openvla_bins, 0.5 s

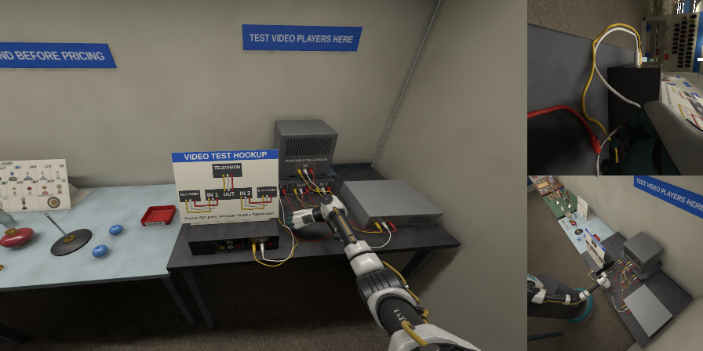R 132 224 832, -35 22 91, -88 26 -40, 7, tips 15 31 125, 15 63 126, 7 43 74, -10 40 66, -21 39 60. Base. Head -21 32. Camera 688, 1 -83 -56

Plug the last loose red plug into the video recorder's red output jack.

125 132 129 128 128 128 19 128 128 128 128 128 128 128 128 128 128 128 128 128 128 128 128 128 128 128 128
